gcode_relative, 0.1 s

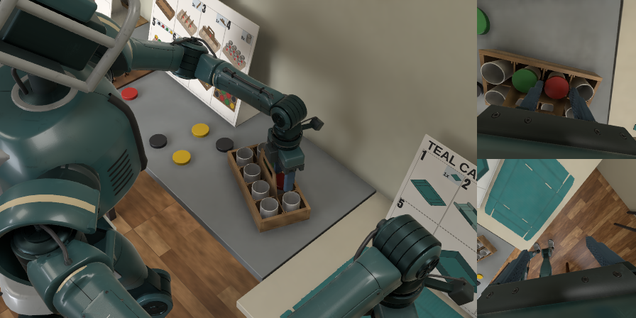R 500 -344 343, 0 0 -100, 0 -100 0, 110. L 455 198 70, 1 0 -100, 25 -97 0, 52. Base. Camera 269 -727 1124, 6 68 -73, 100 -8 1

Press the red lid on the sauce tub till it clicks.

T2 G91 G1 X0.0 Y0.0 Z2.0
